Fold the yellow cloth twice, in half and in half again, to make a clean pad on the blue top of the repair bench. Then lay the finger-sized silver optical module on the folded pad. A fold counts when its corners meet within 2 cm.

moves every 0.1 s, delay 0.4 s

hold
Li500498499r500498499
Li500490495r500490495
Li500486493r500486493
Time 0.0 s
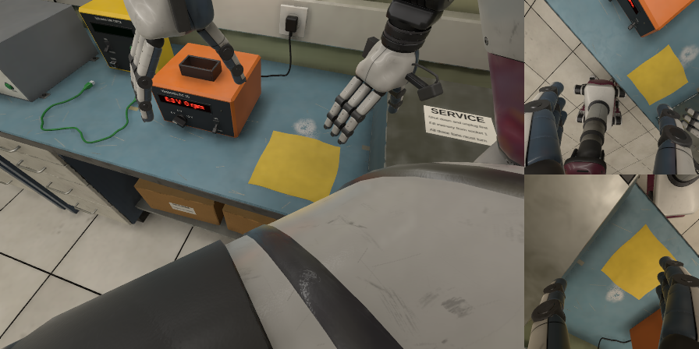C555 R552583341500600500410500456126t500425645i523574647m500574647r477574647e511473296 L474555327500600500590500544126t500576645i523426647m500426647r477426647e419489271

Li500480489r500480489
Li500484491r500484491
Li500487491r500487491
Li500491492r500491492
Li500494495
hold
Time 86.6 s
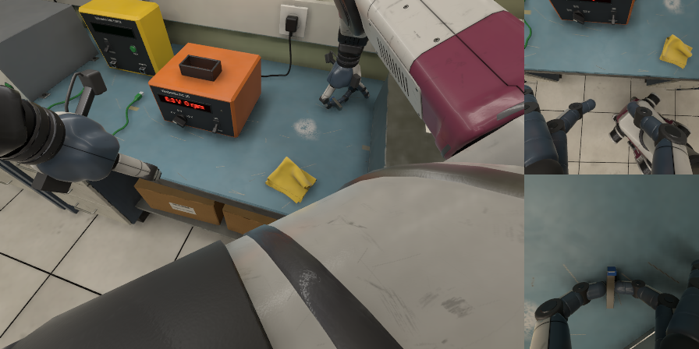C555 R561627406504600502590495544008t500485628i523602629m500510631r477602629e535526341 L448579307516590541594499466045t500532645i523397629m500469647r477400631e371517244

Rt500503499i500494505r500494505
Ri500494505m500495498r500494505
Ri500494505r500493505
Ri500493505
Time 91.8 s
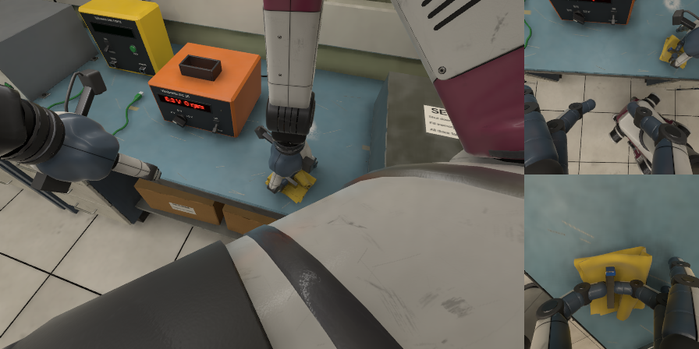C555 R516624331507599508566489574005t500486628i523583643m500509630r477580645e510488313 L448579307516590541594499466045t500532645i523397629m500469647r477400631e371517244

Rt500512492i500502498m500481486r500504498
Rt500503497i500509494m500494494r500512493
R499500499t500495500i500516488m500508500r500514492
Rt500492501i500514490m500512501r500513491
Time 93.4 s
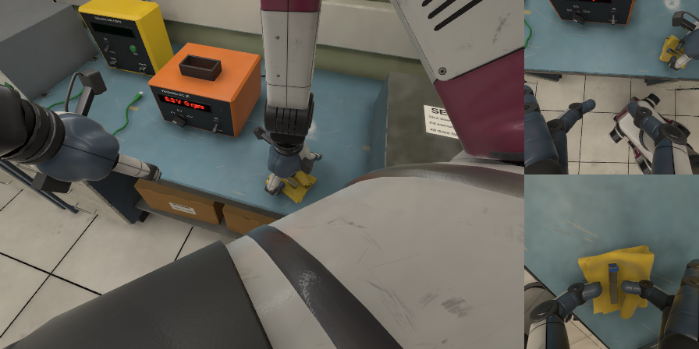C555 R515624330507599508566489574023t500479628i523601631m500520631r477603629e509487312 L448579307516590541594499466045t500532645i523397629m500469647r477400631e371517244

R498495497
R499492499
R500486500
R501480500500501500500e501484483
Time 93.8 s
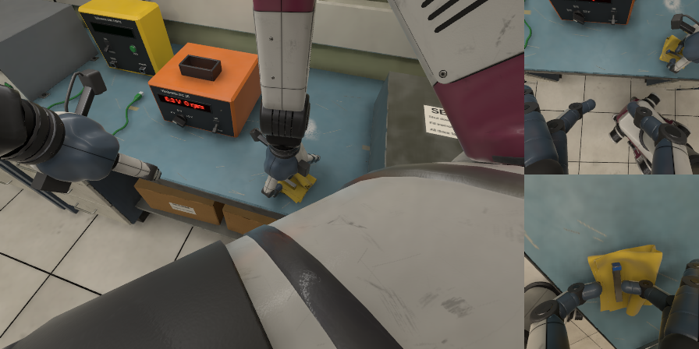C555 R513623328507599508566489574023t500479628i523601631m500520631r477603629e507487310 L448579307516590541594499466045t500532645i523397629m500469647r477400631e371517244

R502472503e503479477
R504466505e503477471
R508462512
R514461519
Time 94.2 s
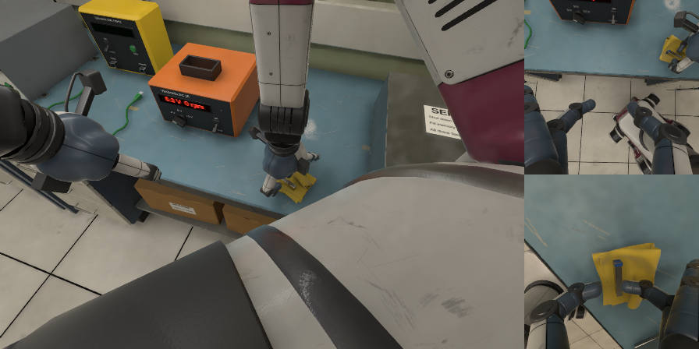C555 R513620327507599508566489574023t500479628i523601631m500520631r477603629e507484306 L448579307516590541594499466045t500532645i523397629m500469647r477400631e371517244

R519464526
R521469530
R521476530
R519482528
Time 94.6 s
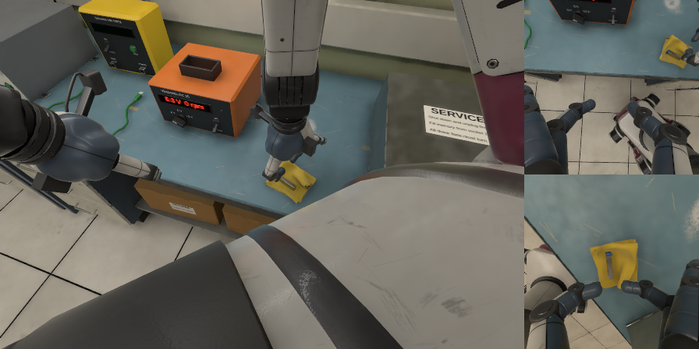C555 R515606330507599509567489573023t500479628i523601631m500520631r477603629e508474295 L448579307516590541594499466045t500532645i523397629m500469647r477400631e371517244

R516488523
R512493518
R507496511
hold
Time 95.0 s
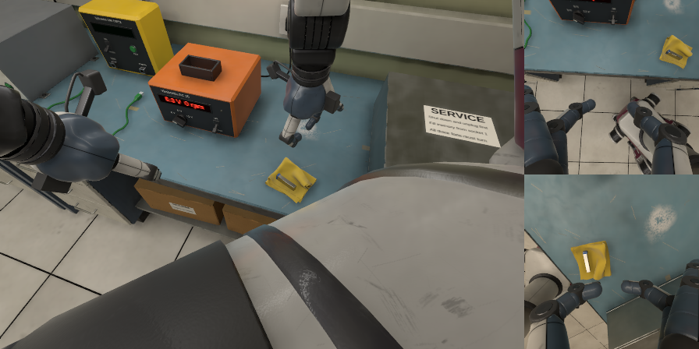C555 R523592342507599508567489573023t500479628i523601631m500520631r477603629e514469292 L448579307516590541594499466045t500532645i523397629m500469647r477400631e371517244

hold
R496507495
R492515489500499500500
R489523483
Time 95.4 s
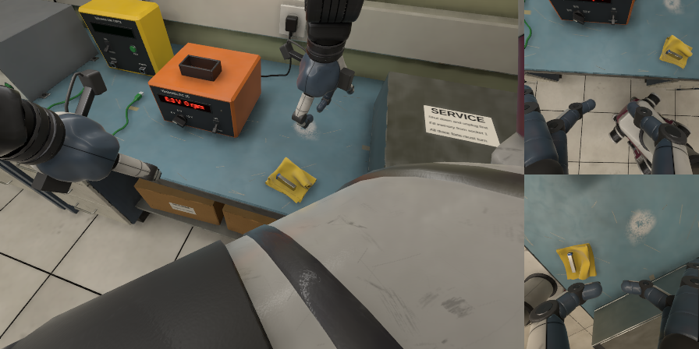C555 R529589349507599508567489573023t500479628i523601631m500520631r477603629e517469295 L448579307516590541594499466045t500532645i523397629m500469647r477400631e371517244

R486529479
R483535476
R482538474500499501500
R482538473
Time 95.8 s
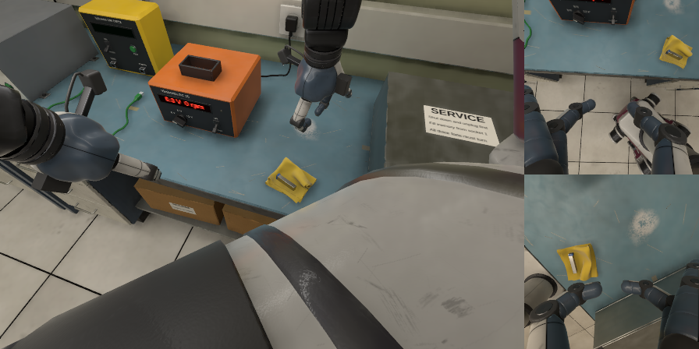C555 R527592348507599508567489574023t500479628i523601631m500520631r477603629e516470296 L448579307516590541594499466045t500532645i523397629m500469647r477400631e371517244

R483536475
R488533482
R493528490
R497519496
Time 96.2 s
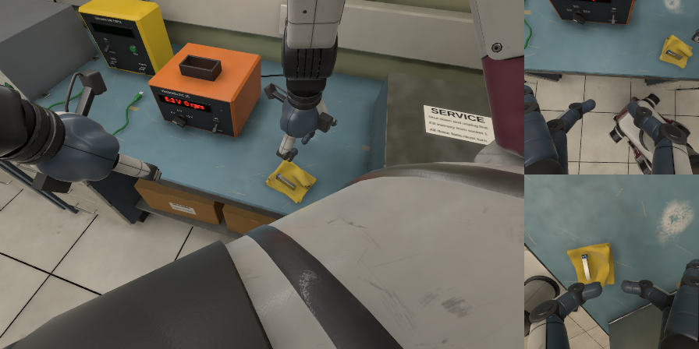C555 R520606338507599508566489574023t500479628i523601631m500520631r477603629e512475301 L448579307516590541594499466045t500532645i523397629m500469647r477400631e371517244

R499511499
R500507499
R500505500
R500503500
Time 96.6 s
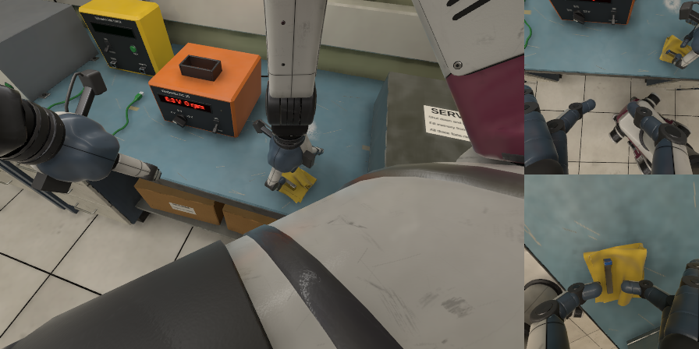C555 R515620330507599508566489575023t500479628i523601631m500520631r477603629e509484309 L448579307516590541594499466045t500532645i523397629m500469647r477400631e371517244

R500501500
hold
hold
R501501501t500504500i500502498m500496500
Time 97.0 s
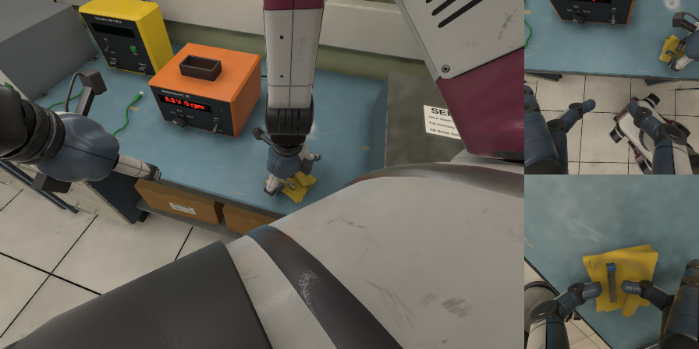C555 R515624330507599508566490575023t500479628i523601631m500520631r477603629e510487313 L448579307516590541594499466045t500532645i523397629m500469647r477400631e371517244

R501501502m500495500
R501501501t500504501m500495500
Rt500504501m500495500
R500500500t500503500m500495500
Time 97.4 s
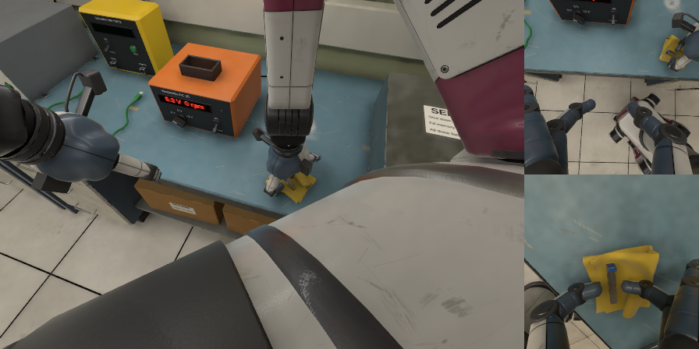C555 R515624330506599508566490575023t500479628i523601631m500520631r477603629e510487313 L448579307516590541594499466045t500532645i523397629m500469647r477400631e371517244

Rt500503500m500495500
Rt500504500m500495500
Rt500504500m500495500
Rt500500499m500499499
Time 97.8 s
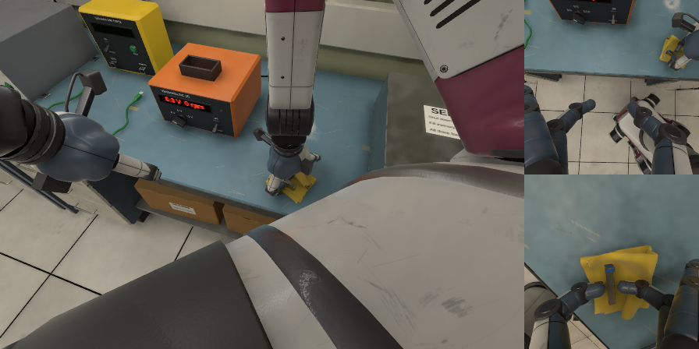C555 R515624330506599508566490575014t500483629i523600631m500515631r477603629e510488313 L448579307516590541594499466045t500532645i523397629m500469647r477400631e371517244

Rt500502498i500501499m500495497r500498502
Rt500504497i500497502m500493496r500494505
Rt500504498i500495504
R500498500i500495504r500494505
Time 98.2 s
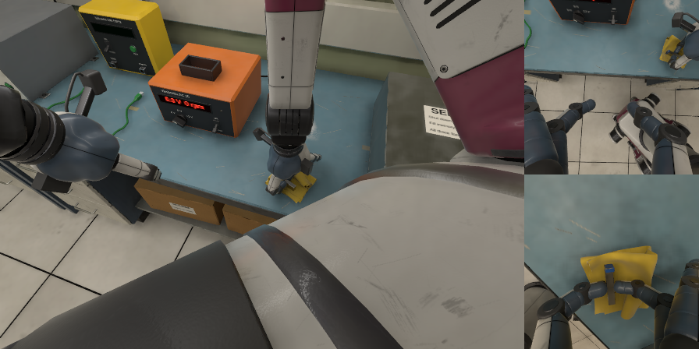C555 R515624330506599508566490575007t500486630i523600631m500510631r477603629e510488313 L448579307516590541594499466045t500532645i523397629m500469647r477400631e371517244

R501496501i500497502r500494505
R502496502i500499501r500494505
R503497503r500494504
R504499504i500501499r500497502
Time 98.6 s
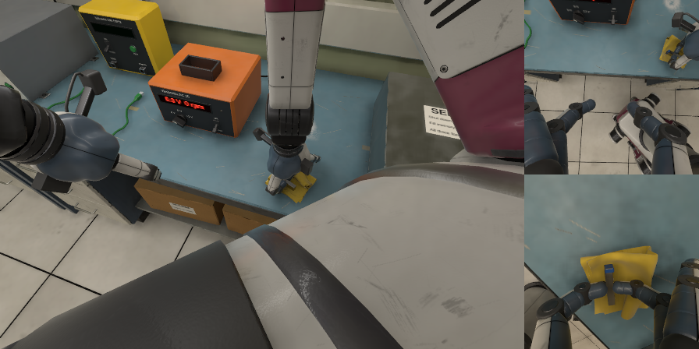C555 R515624330506599508566490575005t500486629i523596635m500509630r477598633e510488313 L448579307516590541594499466045t500532645i523397629m500469647r477400631e371517244

R504501505
R503503503r500497502
R501504501
hold
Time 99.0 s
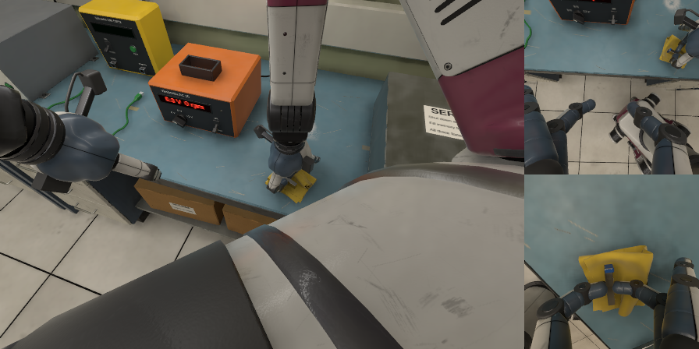C555 R516623331506599508566490575005t500486629i523591639m500509630r477592638e511486313 L448579307516590541594499466045t500532645i523397629m500469647r477400631e371517244

hold
R500500501
hold
R500500500
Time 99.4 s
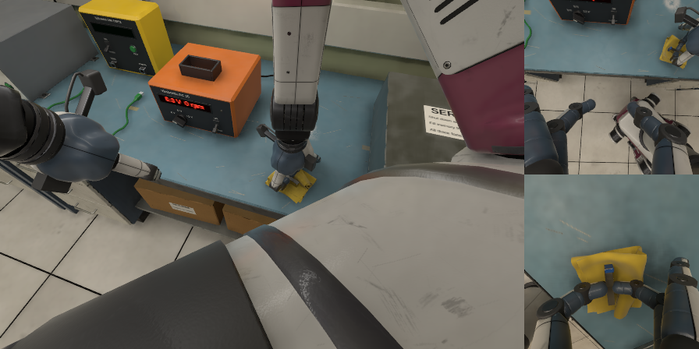C555 R517624332506599508566490575005t500486629i523588641m500509630r477589640e512487314 L448579307516590541594499466045t500532645i523397629m500469647r477400631e371517244

Rt500501499m500498499r500504497
Rt500496500i500511492m500505500r500509494
Rt500493501i500516487m500510500r500513490
Rt500493501i500514489m500511500r500510492
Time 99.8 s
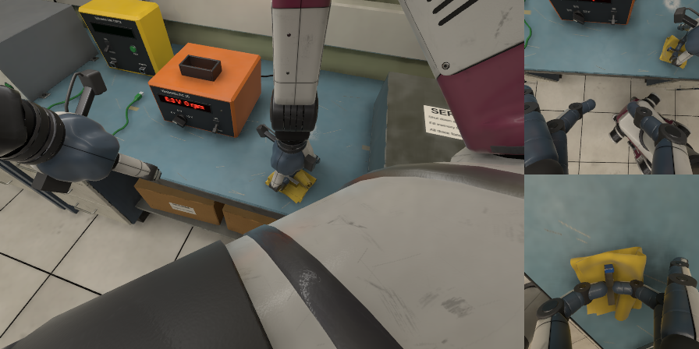C555 R517624332506599508566490575005t500486629i523587641m500509630r477588641e512488315 L448579307516590541594499466045t500532645i523397629m500469647r477400631e371517244

Rt500495500m500508500r500508493
Rt500498499i500504496m500503500r500504496
Ri500502498
hold
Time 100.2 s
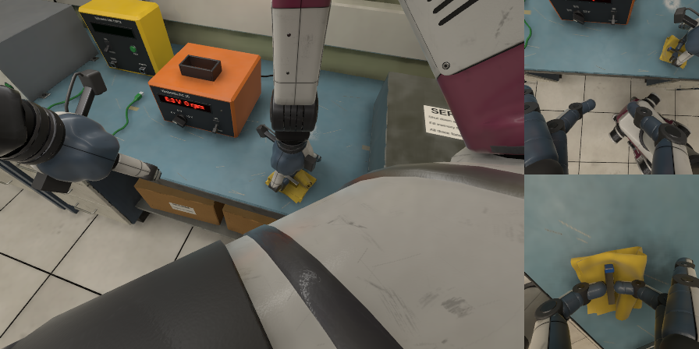C555 R517624332506599508566490575011t500483629i523594636m500512630r477595636e512488315 L448579307516590541594499466045t500532645i523397629m500469647r477400631e371517244

R499499499
R499499498
R498499497
R496499496
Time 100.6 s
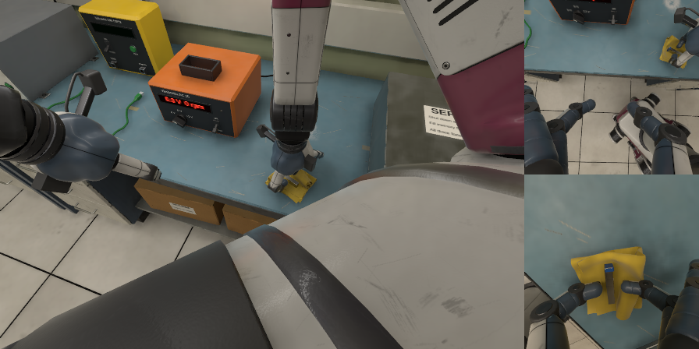C555 R517624332506599508566490575023t500479629i523601630m500520630r477602629e512488315 L448579307516590541594499466045t500532645i523397629m500469647r477400631e371517244

R495500495
R496500494
R496500495
R496500495
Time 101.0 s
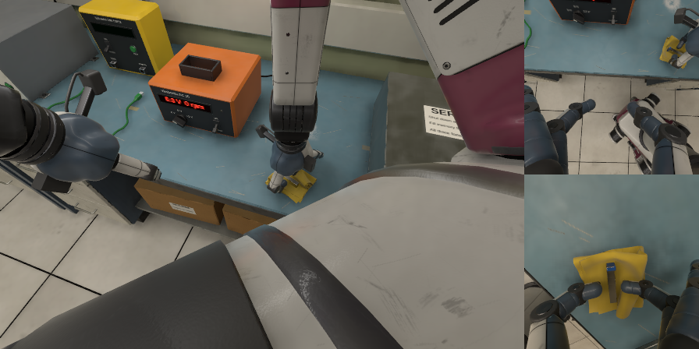C555 R516624331506599508566490575023t500479629i523602630m500519630r477602629e511487314 L448579307516590541594499466045t500532645i523397629m500469647r477400631e371517244

R496500495
R496499496
R496498496
R497496496
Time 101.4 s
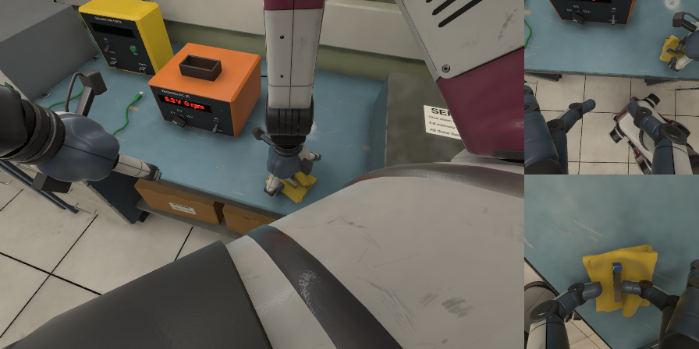C555 R514624329506599508566490575023t500479629i523602630m500519630r477602629e510487312 L448579307516590541594499466045t500532645i523397629m500469647r477400631e371517244

R498493497
R498489499
R499484500
R501478501
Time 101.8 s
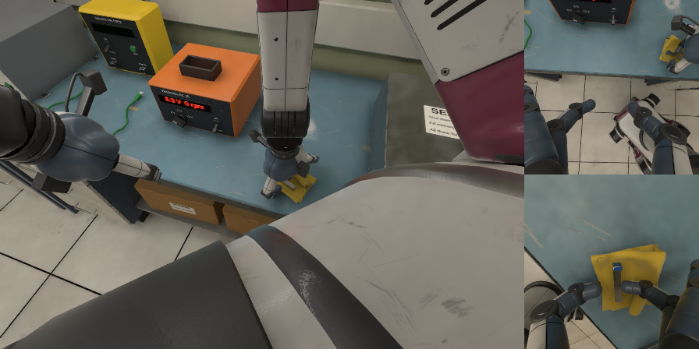C555 R513623327507599508566490575023t500479629i523602630m500519630r477602629e508487311 L448579307516590541594499466045t500532645i523397629m500469647r477400631e371517244

R503470503
R506464507
R511461515
R516462522
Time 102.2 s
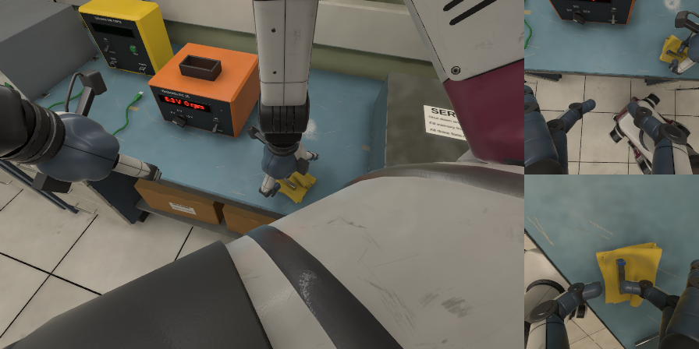C555 R512619327506599508566490575023t500479629i523602630m500519630r477602629e507483306 L448579307516590541594499466045t500532645i523397629m500469647r477400631e371517244

R520466529
R522472533
R522479531
R519485527
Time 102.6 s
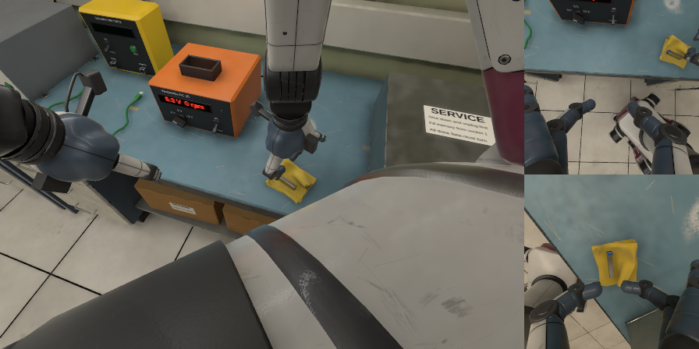C555 R515604330506599508566490575023t500479629i523602630m500519630r477602629e509473294 L448579307516590541594499466045t500532645i523397629m500469647r477400631e371517244

R515490521
R511494516
R506498509
R502500503
